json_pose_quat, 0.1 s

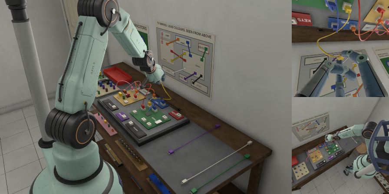R 534 289 193, 57 33 -76, 17 85 50, 22, tips 0 28 102, 13 3 146, -14 4 146. Base. Camera -115 -676 758, 43 76 -49, 84 -53 -8
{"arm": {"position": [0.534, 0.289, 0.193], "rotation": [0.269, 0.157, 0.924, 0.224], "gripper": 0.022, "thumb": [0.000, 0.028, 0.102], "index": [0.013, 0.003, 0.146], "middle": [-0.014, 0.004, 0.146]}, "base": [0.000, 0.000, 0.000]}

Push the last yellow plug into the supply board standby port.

{"arm": {"position": [0.528, 0.298, 0.195], "rotation": [0.265, 0.122, 0.933, 0.210], "gripper": 0.007, "index": [0.002, 0.001, 0.141], "middle": [-0.003, 0.002, 0.141]}}
